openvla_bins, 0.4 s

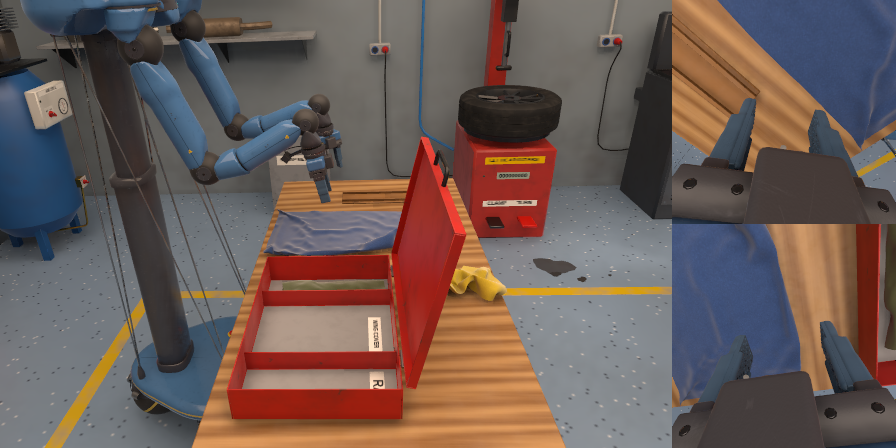R -31 -93 1544, 25 86 44, -3 46 -89, 69. L -16 -206 1838, 19 88 44, -86 36 -36, 54. Base. Camera 834, -4 -89 -45

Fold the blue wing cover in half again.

161 110 117 128 128 128 167 189 95 106 130 129 128 159 128 128 128
